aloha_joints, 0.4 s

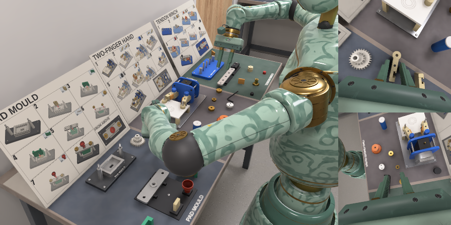R joints 96 66 -87 118 -97 82 -66, 436 -212 953, -1 46 -89, 100 1 -1, 30. L joints 88 58 -101 107 -104 50 -38, 497 202 821, 18 -46 -87, -93 -36 -1, 29. Torso joints 271. Base. Camera 70 906 1539, 40 -71 -58, -87 -49 0
[1.528, 1.013, -1.768, 1.859, -1.817, 0.869, -0.657, 0.26, 1.674, 1.152, -1.517, 2.057, -1.698, 1.437, -1.148, 0.27, 0.271, 0.000, 0.000, 0.000]

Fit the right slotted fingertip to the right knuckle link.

[1.528, 1.013, -1.768, 1.857, -1.816, 0.870, -0.659, 0.00, 1.674, 1.152, -1.517, 2.056, -1.698, 1.437, -1.147, 0.27, 0.271, 0.000, 0.000, 0.000]
